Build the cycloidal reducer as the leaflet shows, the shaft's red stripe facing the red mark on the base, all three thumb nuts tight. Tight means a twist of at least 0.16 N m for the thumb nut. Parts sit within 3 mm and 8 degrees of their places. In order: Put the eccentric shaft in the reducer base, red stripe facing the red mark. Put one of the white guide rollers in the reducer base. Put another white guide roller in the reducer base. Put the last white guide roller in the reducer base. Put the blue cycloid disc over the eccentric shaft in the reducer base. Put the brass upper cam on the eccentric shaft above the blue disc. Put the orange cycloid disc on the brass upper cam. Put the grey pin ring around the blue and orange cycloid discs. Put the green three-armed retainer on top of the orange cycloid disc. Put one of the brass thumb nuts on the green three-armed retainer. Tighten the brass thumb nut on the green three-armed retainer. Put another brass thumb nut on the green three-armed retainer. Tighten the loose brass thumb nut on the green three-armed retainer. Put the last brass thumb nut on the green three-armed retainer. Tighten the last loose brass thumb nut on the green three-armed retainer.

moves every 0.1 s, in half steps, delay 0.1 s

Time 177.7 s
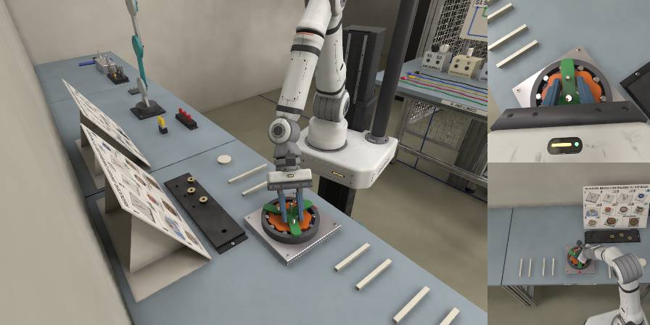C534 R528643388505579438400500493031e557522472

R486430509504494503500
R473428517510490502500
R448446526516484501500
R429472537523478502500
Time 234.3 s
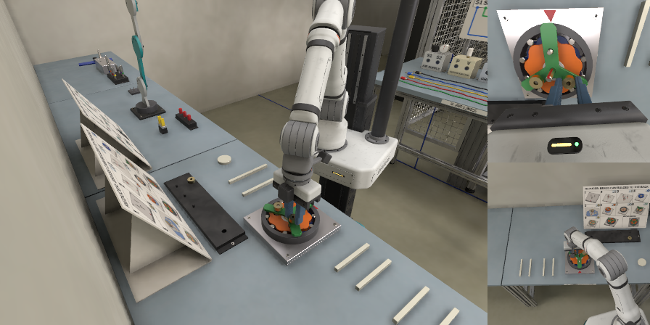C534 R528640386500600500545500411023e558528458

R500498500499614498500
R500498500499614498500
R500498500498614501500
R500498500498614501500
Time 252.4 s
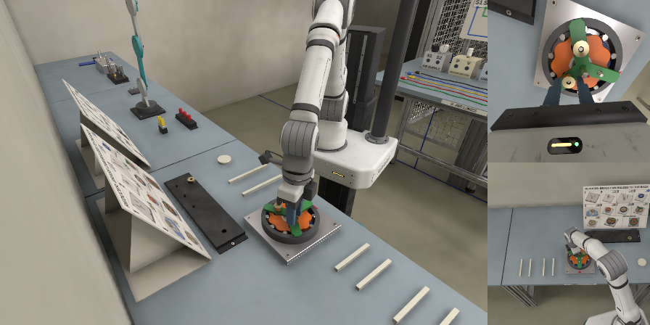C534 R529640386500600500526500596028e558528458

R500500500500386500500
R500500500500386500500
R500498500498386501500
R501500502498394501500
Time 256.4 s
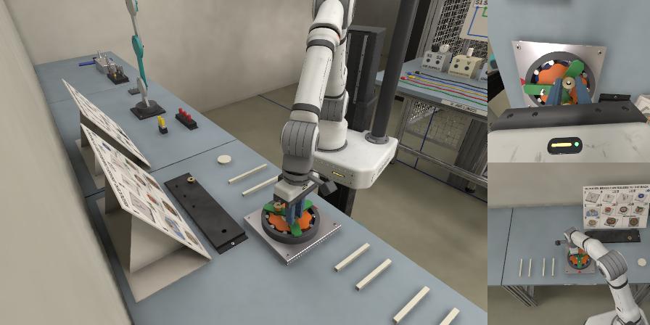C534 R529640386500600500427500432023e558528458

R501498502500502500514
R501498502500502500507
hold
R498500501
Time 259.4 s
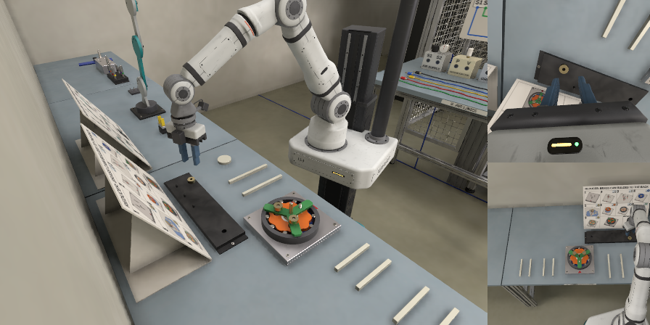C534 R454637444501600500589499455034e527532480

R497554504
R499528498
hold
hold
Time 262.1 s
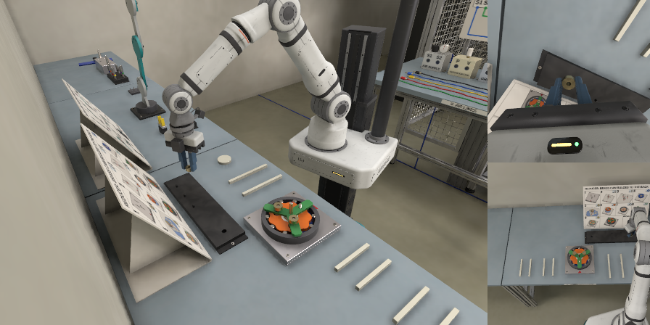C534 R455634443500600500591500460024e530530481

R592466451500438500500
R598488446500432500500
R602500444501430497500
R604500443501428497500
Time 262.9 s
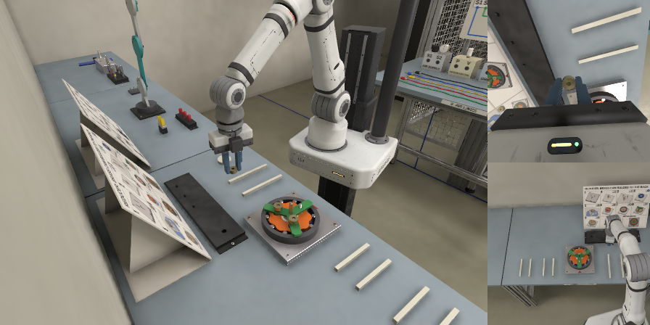C534 R495627422499600501585500553024e553521478

R603500446499430498500
R604498443500430500500
R604500443500428500500
R602502444499430498500
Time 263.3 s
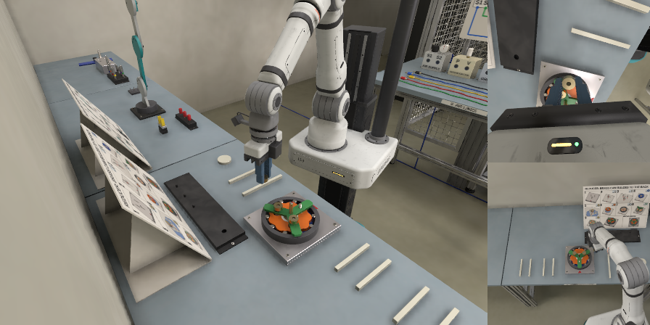C534 R517627410499600501548500588024e561520476

R589514450499438498500
R573528457499448498500
R545540473499468498500
R519542489
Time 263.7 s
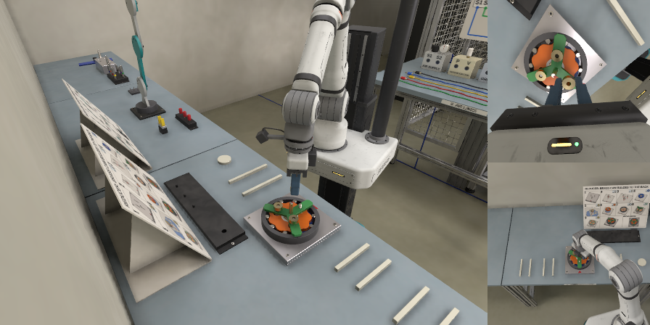C534 R534631401500600501508500600024e564521471

R502528499
R498512501498500501500
hold
R500498500500500500500
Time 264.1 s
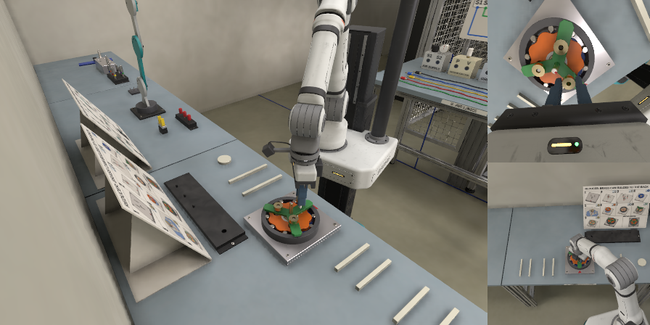C534 R535636400500600500506500600024e563522469

hold
hold
R500500500
R501504502
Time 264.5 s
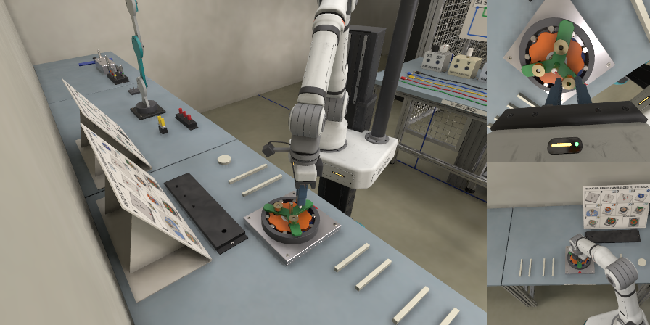C534 R535636400500600500506500600024e563522469

R501508502
R501510502
R500510500
R500508500
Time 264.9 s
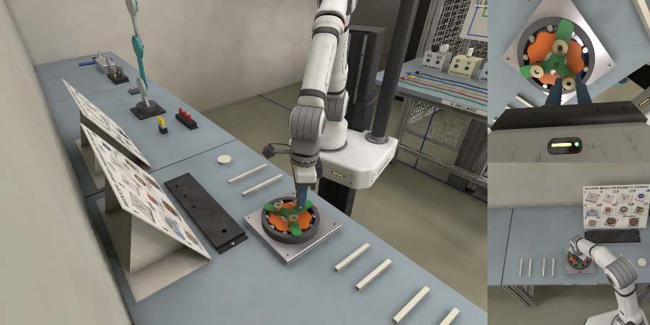C534 R535639400500600500506500600024e563522468

R500508500
R501508502
R500508500
R501506502
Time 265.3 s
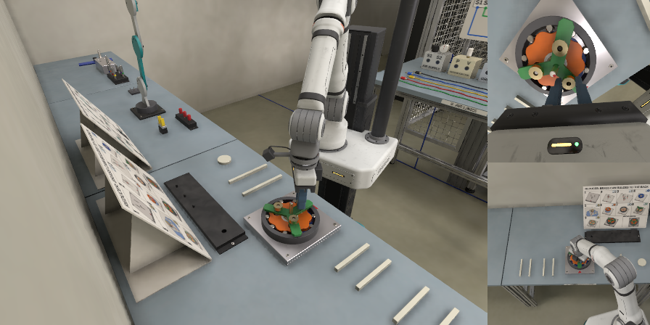C534 R535640400500600500506500600024e563523468

hold
hold
R501506502500544500500
R501504502500588500500
R501504502500610500500
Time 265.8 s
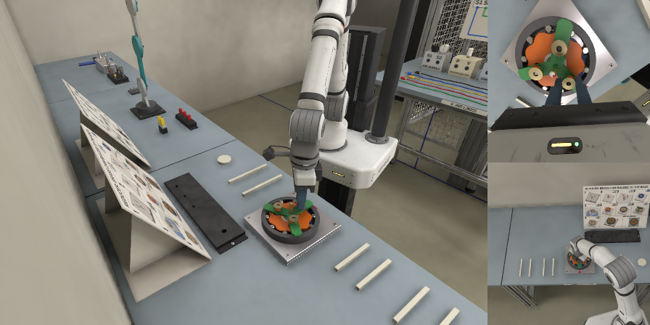C534 R535640400500600500525500597024e563523468

R500504500500612500500
R500504500499612498500
R500504500499612498500
R500504500499612498500
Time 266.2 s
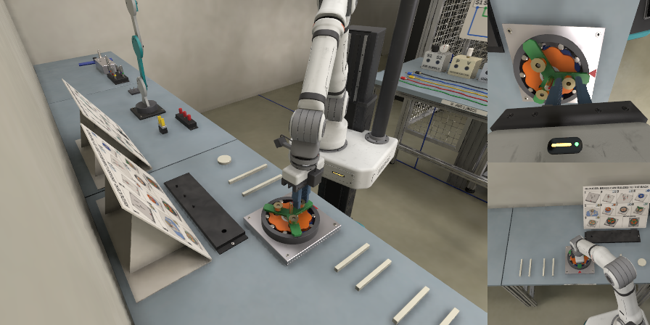C534 R535640400500600500591500542024e563523468

R500502500500612500500
R500502500502612499500
R500502500499612498500
R500502500499612498500
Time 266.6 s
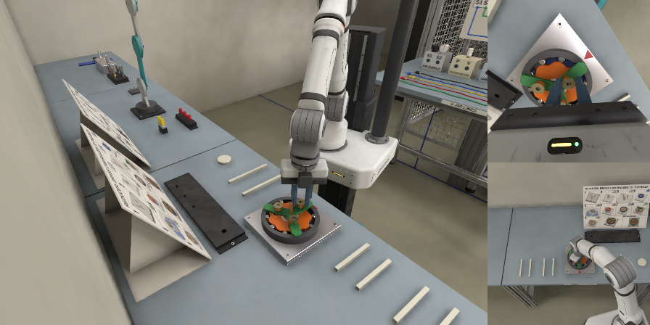C534 R535640400500600500596500474024e563523468

R500502500499612498500
R500502500499612498500
R500500500499612498500
R500500500499612498500
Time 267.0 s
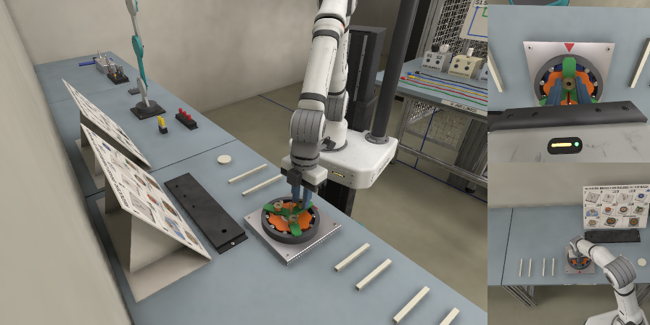C534 R535640400499600500548500413024e563523468

R500500500499612498500
R500500500499612498500
R500500500499610498500
R500500500500610500500
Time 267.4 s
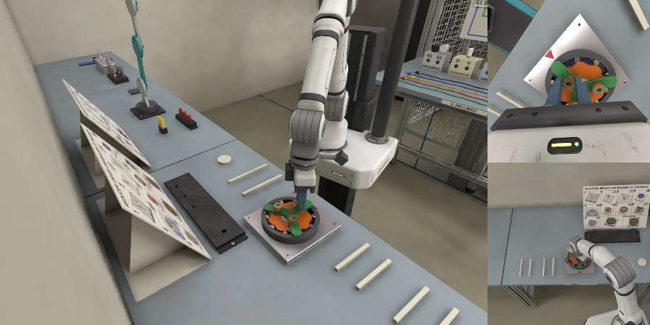C534 R535640400500600500471500404024e563523467

R500500500498610501500
R501498502498610501500
R501498502500612500500
R501498502500612500500
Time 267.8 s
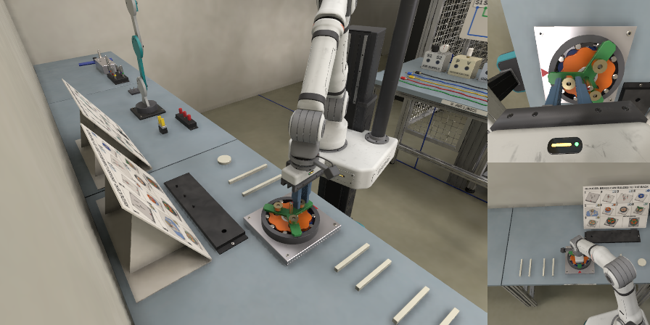C534 R535640400500600500407500462023e563523468

R501498502500604500514
R501498502500566500506
R501498502500526500500
hold
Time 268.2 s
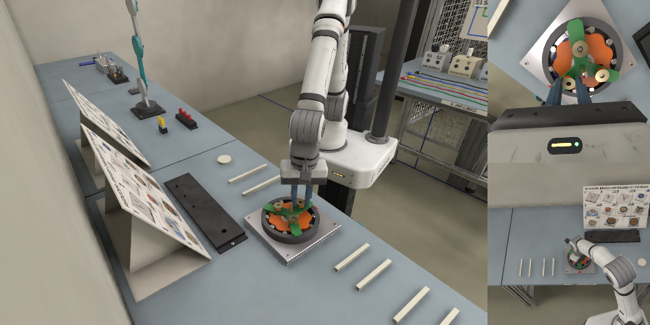C534 R535640400500600500401500511029e563523468

R500500500500500500500
hold
hold
R500500500500454500500
R500500500500410500500
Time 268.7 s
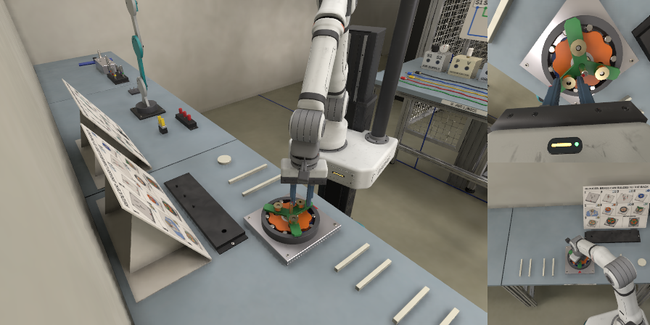C534 R535640400500600500400500509029e563523468

R500498500500388500500
R500498500500386500500
R500500500500386500500
R500500500500386500500
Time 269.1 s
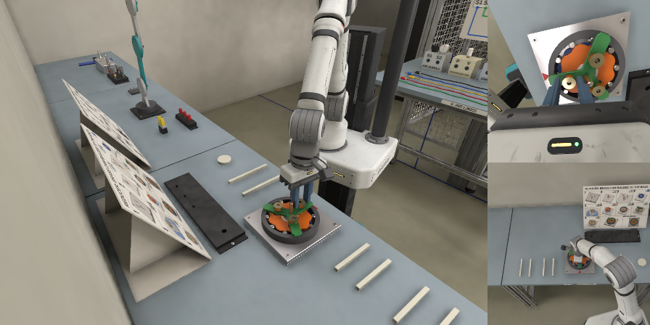C534 R535640400500600500424500435029e563523468

R500500500500386500500
R500500500500386500500
R500500500500386500500
R500500500500386500500
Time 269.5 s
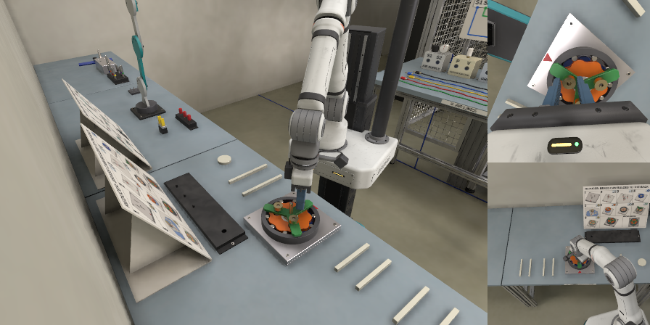C534 R535640400500600500495500400029e563523468

R500500500498386501500
R500500500498386501500
R500498500501386502500
R500498500501386502500
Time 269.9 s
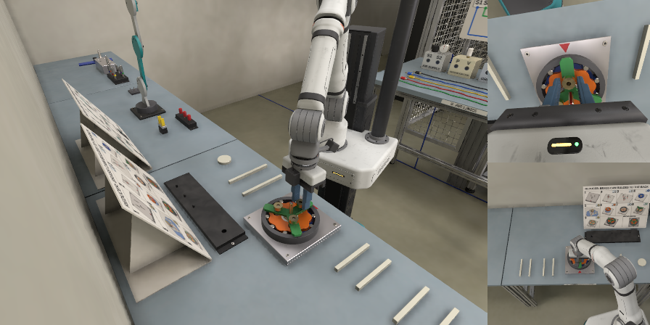C534 R535640400500600499569499428029e563523468

R500500500500386500500
R500500500500386500500
R500500500501386502500
R500500500501384502500
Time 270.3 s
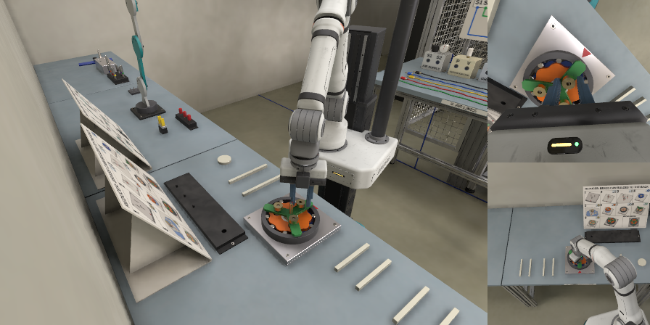C534 R535640400500600500599500511029e563523468

R500500500500386500500
R500500500500386500500
R500500500500386500500
R500500500500386500500
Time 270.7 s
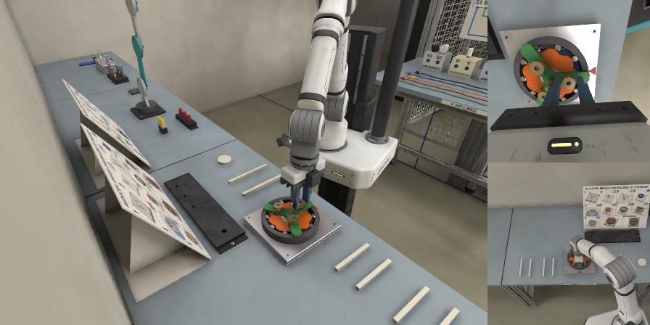C534 R535640400500600500567500574029e563523468

R500500500500386500500
R500500500498386501500
R500498500498386501500
R500498500501386502500
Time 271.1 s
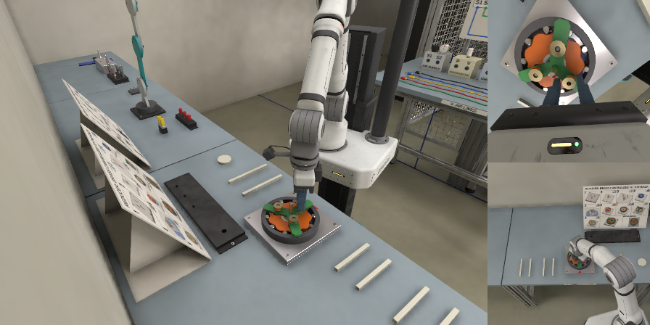C534 R535640400500600500492500600029e563523468

R500500500501386502500
R500500500500394500500
R501500502500432500500
R500500500500472500500
